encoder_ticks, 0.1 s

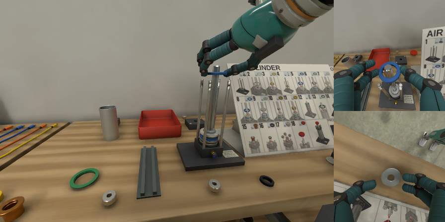R joints 98 88 -124 87 -67 54 72, 413 -520 24, 0 0 -100, -41 91 0, 49, tips 0 -34 131, 12 33 132, -12 33 132. L joints 128 1 -98 78 -117 85 14, 498 -181 244, 87 12 -48, 2 -98 -20, 47, tips 0 31 146, 12 -38 146, -12 -29 149. Torso joints 487. Base. Head -9 17. Camera 201 -14 239, 94 -14 -30, -15 -99 0
3165,3050,636,3039,1284,2663,2865,49,0,-34,131,12,33,132,-12,33,132,3506,2062,935,2935,716,3017,2203,47,0,31,146,12,-38,146,-12,-29,149,487,0,0,2048,1950,2244

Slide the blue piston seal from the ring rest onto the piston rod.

3165,3050,636,3039,1284,2663,2864,50,0,-34,131,12,32,132,-12,32,132,3499,2057,931,2934,713,3015,2207,32,0,23,144,12,-38,147,-12,-19,147,487,0,0,2048,1949,2244
